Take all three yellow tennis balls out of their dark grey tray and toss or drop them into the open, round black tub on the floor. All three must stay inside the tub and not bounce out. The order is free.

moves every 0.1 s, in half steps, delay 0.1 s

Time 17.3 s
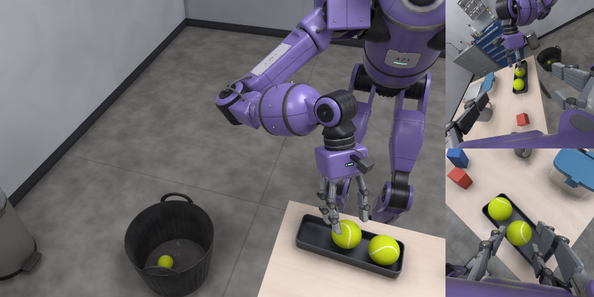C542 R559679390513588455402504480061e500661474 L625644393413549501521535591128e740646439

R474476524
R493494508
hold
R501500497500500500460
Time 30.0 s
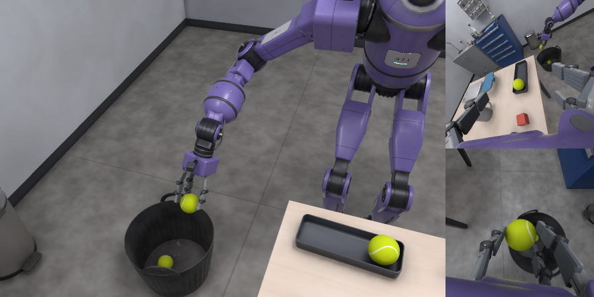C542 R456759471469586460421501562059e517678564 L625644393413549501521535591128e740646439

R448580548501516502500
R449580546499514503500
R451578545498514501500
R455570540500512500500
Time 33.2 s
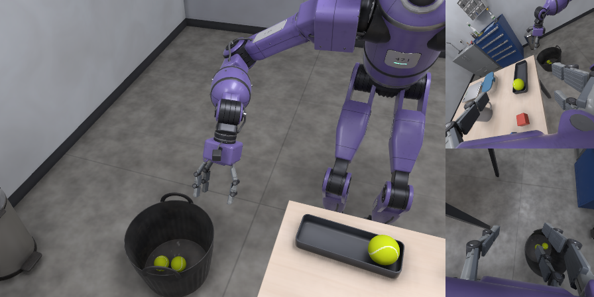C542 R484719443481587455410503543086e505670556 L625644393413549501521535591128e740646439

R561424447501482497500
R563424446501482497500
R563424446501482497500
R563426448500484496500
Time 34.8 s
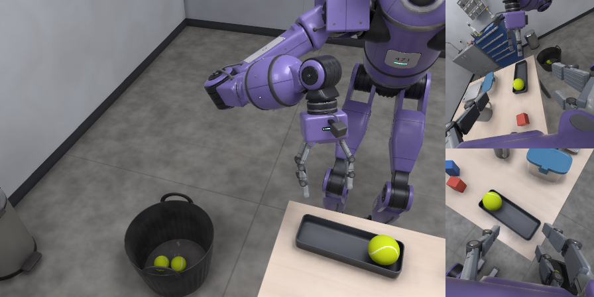C542 R551667402508588454400508498085e493655483 L625644393413549501521535591128e740645439

R593504453498490496500
R582518454499490498500
R564530459499492498500
R548536462499494498500
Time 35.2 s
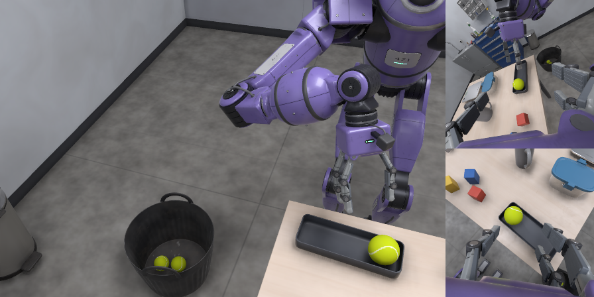C542 R572670391512588455401508489085e505657462 L625644393413549501521535591128e740645439

R529534472
R513528480
R504518489499500498500
hold
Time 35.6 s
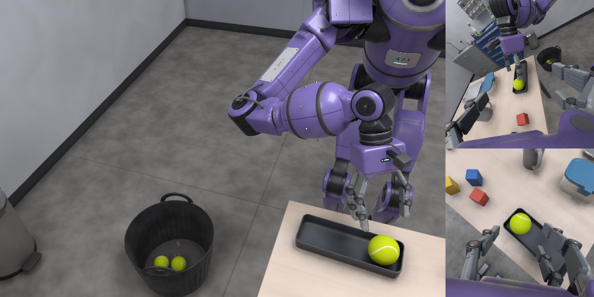C542 R577675386514588455401509488086e509660460 L625644393413549501521535591128e740646439

hold
hold
R500500500
R501504497
R503526487
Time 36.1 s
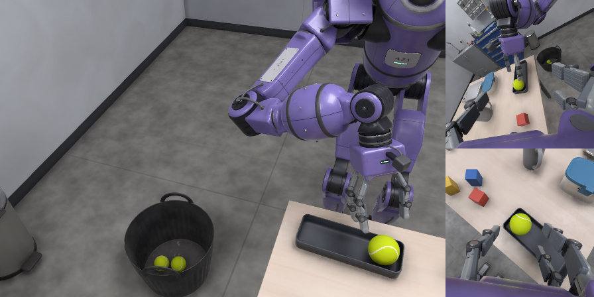C542 R577676386514588455401509488085e509660460 L625644393413549501521535591128e740646439

R505548475
R508556471
R507550474
R505542479
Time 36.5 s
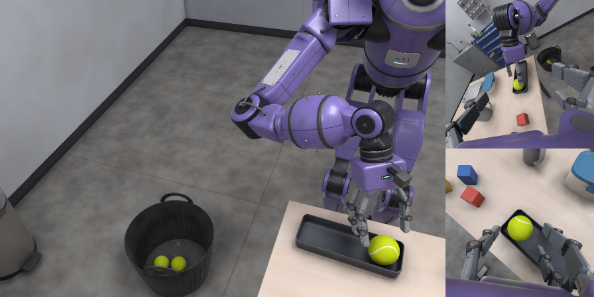C542 R578684381514588455401509488085e511663460 L625644393413549501521535591128e740645439

R504530485
R503516492
hold
hold
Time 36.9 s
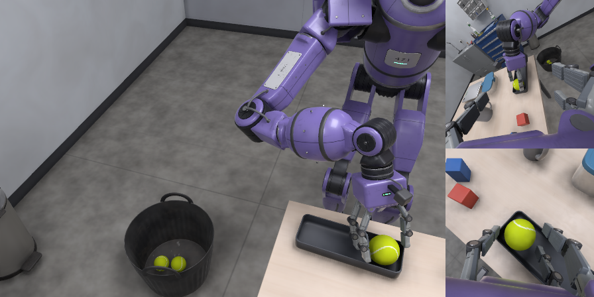C542 R578691378514588455401509488086e513666460 L625644393413549501521535591128e740645439

R500500500499500498460
R500500500499500498460
R500500500500500500460
R500500500500500500460
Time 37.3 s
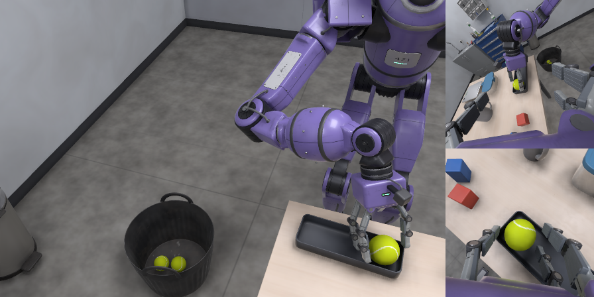C542 R579691378514588455401510488077e513666461 L625644393413549501521535591128e740646439

R502500499500500500460
R500500500500500500490
R500496500500500500490
R496478506500500500490
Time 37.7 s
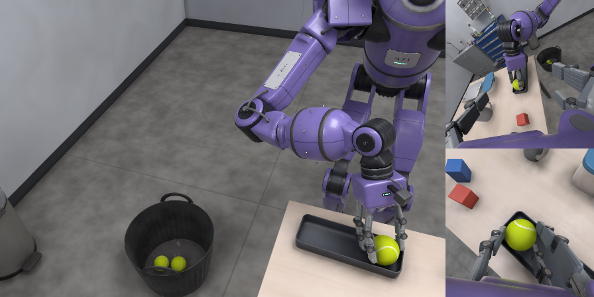C542 R579691378514588455401510488060e513666461 L625644393413549501521535591128e740646439

R493456513
R487442520
R480438528
R466442535
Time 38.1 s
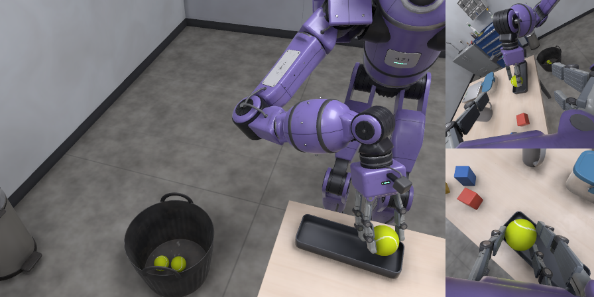C542 R576681381514588454401510488060e509661461 L625644393413549501521535591128e740646439

R461452538
R472472525
hold
hold
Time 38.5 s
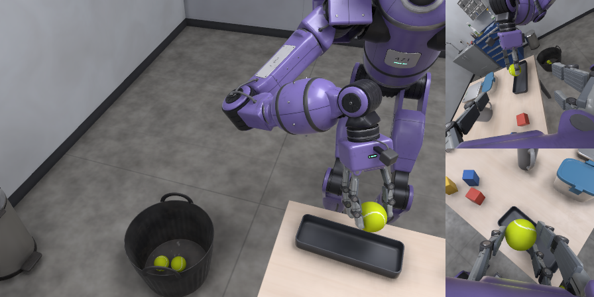C542 R570673388514588454401510488060e505658464 L625644393413549501521535591128e740646439

hold
hold
hold
R463498516500504500500
R426498535500508500500
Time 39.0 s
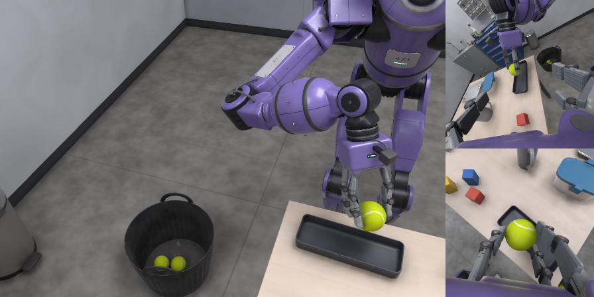C542 R570673387514588455401510488060e505658464 L625644393413549501521535591128e740646439

R408500548500510500500
R404502550501512502500 L498500501
R406506549501512502500
R406512549501514502500e462486598
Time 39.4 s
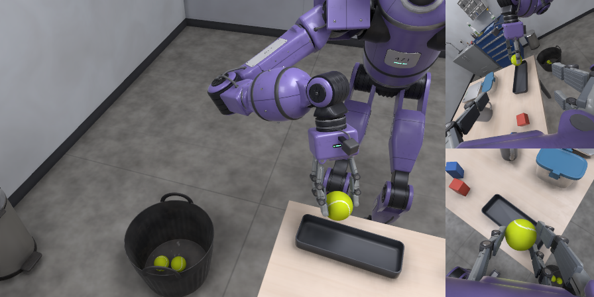C542 R549673398510588453400509496060e491654486 L625644393413549501521535591128e740646439

R405516552499516503500e470486600
R408520553500516504500
R411526554502516504500
R413530555501518502500
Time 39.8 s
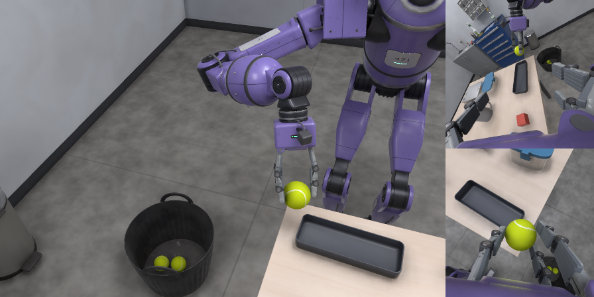C542 R528677409503588452401508508060e485650509 L625644393413549501521535591128e740646439

R416536556501520502500
R419542556499520503500
R423550556500520504500e513508589
R428556556502520504500
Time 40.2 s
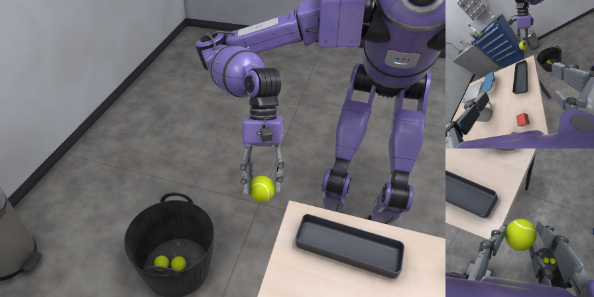C542 R510685422496588452403507522060e486649531 L625644393413549501521535591128e740646439

R432562556501520502500 L500500500
R437566556501520502500
R439570557502520504500
R441572556502522504500
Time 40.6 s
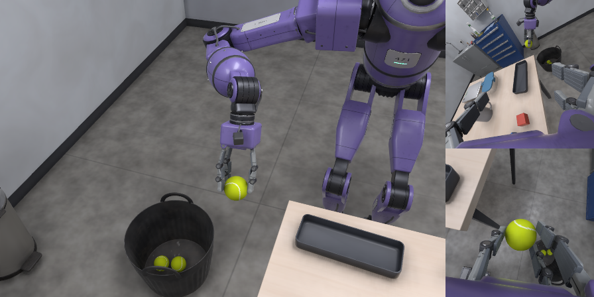C542 R495699434488588454407506536060e492654547 L625644393413549501521535591128e740646439

R443572556499522503500
R443572556499520503500
R444570557499520503500
R445570556502522504500
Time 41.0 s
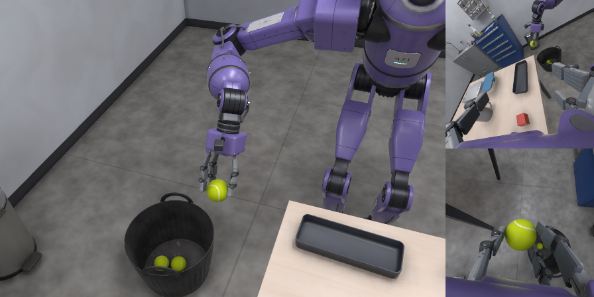C542 R482715446479587456414504550060e500660559 L625644393413549501521535591128e740646439

R445572556502522504500
R445574556499520503500
R446574558499520503500
R446572558499520503500
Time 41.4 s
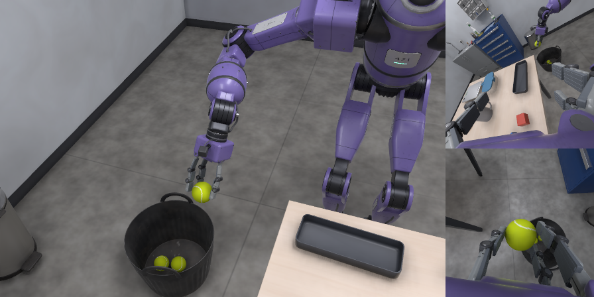C542 R469731459471587461422503563060e507666565 L625644393413549501521535591128e740646439

R445572556501520502500
R447572555501520502500
R447572555499518503500
R448574557499518503500
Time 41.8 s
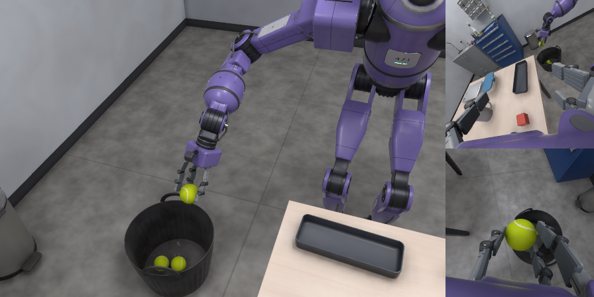C542 R459745470465587465431502573060e512670567 L625644393413549501521535591128e740646439

R447574555501518502500
R447574555501516502500e509522487
R447572555499516503500e504520482
R448572557499516503500e506524477
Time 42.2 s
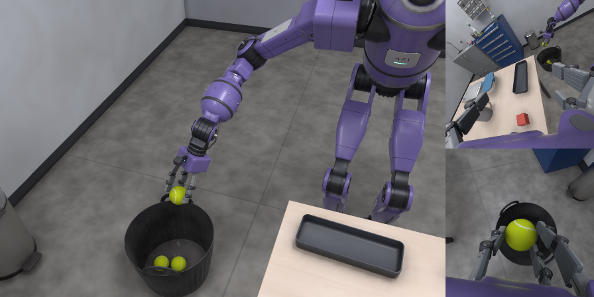C542 R445764485459586470442501582060e516676565 L625644393413549501521535591128e740646439

R449570555501514502500
R452570551501512502500
R455562545501512502500
R462556539501510502526
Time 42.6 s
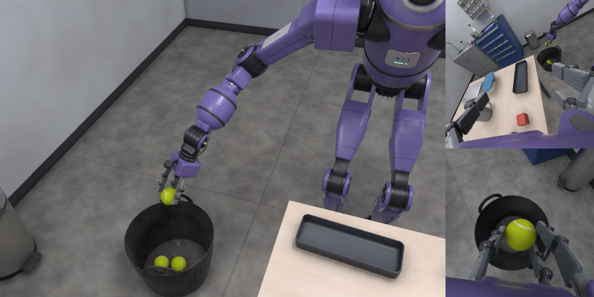C542 R435778496456586474450501587060e516680560 L625644393413549501521535591128e740645439

R469544531
R476532523500502500500
R486516512
hold
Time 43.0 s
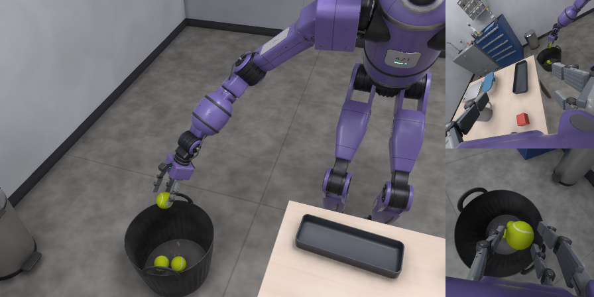C542 R428788503454586476454500589073e513682552 L625644393413549501521535591128e740645439

hold
hold
R499500498
hold
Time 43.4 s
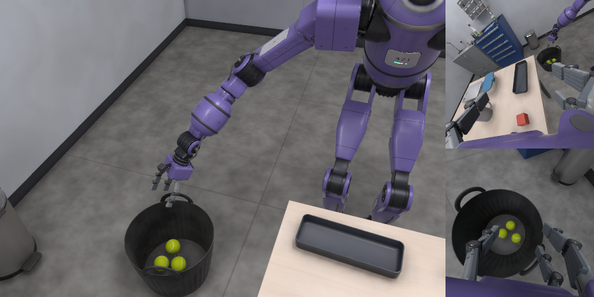C542 R428789504454586476454500589086e513682551 L625644393413549501521535591128e740645439

hold
R512464505500500500540
R523428511500500500540
R529408517500500500540
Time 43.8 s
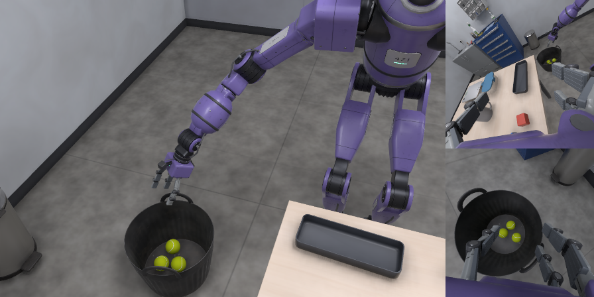C542 R429783505454586476454500589086e513681554 L624644392413549501521535591128e740645439

R530406516500500500540
R528408515500500500540
R527414513
R525424510
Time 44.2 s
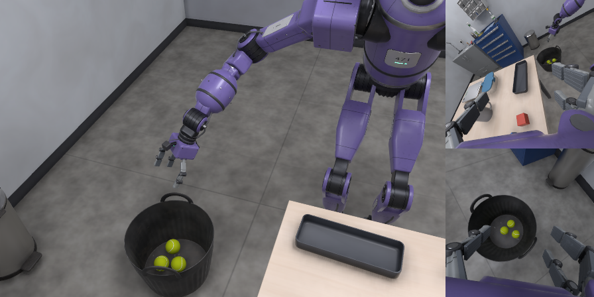C542 R436763508454586477455499589124e517671572 L625644393413549501521535591128e740645439

R521438510
R512466505
R503490501
hold
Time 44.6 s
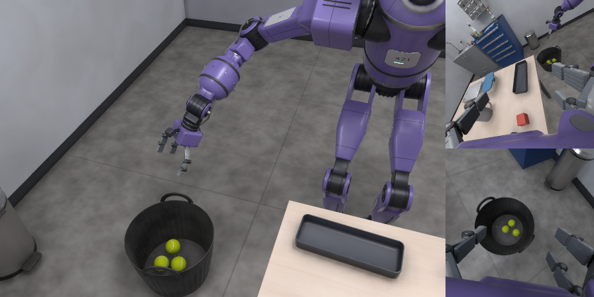C542 R439752509454586477454500589127e519664580 L625644393413549501521535591128e740645439

hold
hold
hold
hold
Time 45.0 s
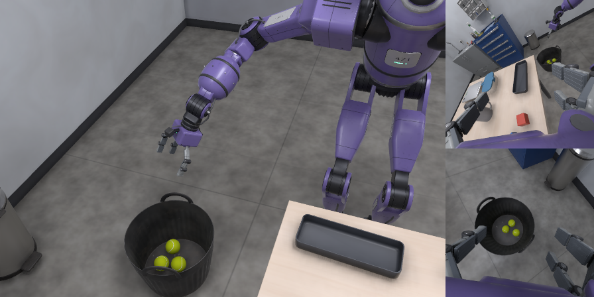C542 R439752510454586477454500589127e519664580 L625644393413549501521535591128e740645439

hold
hold
hold
hold
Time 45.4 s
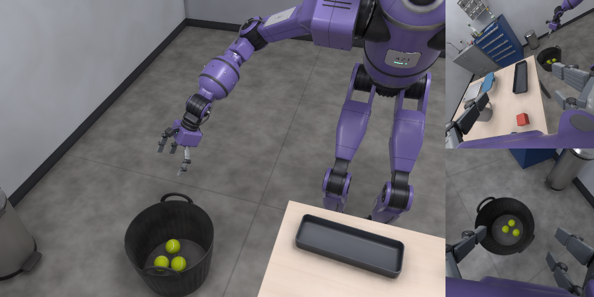C542 R439752510454586477454500589127e519664580 L625644393413549501521535591128e740645439

done
